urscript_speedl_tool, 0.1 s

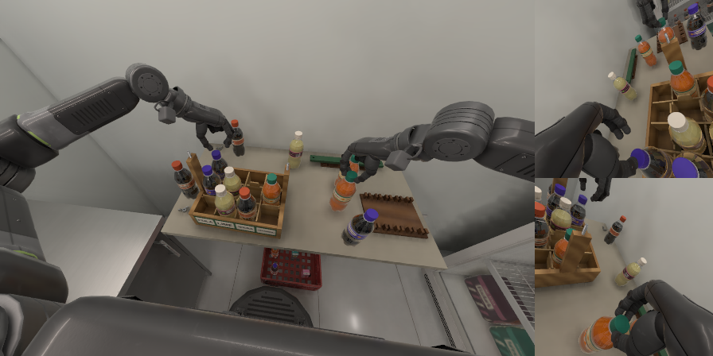R 229 363 317, 0 100 1, -53 0 85, 20, tips 15 28 124, 24 62 126, 6 63 125, -9 40 59, -21 40 54. L -150 353 428, 1 100 1, -91 1 -42, 34, tips 15 -22 124, 24 -71 125, 7 -71 125, -10 -40 65, -22 -40 59. Head 7 50. Camera 1482, 0 77 64, 100 0 0

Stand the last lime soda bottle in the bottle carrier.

speedl(in_tool([0.192, 0.038, -0.081, -0.02, -0.01, -0.24]), a=5) # right
rq_move(244) # right
set_thumb([0.000, 0.000, 0.000]) # right
set_index([0.000, -0.010, -0.010]) # right
set_middle([0.000, 0.000, 0.000]) # right
set_ring([0.000, 0.000, 0.000]) # right
set_little([0.000, 0.000, 0.000]) # right
speedl(in_tool([0.012, -0.209, -0.022, 0.00, 0.00, -0.09]), a=5) # left
rq_move(165) # left
set_thumb([0.000, 0.000, 0.000]) # left
set_index([0.000, 0.000, 0.000]) # left
set_middle([0.000, 0.000, 0.000]) # left
set_ring([0.000, 0.000, 0.000]) # left
set_little([0.000, 0.000, 0.000]) # left
set_head([0.00, 0.00])
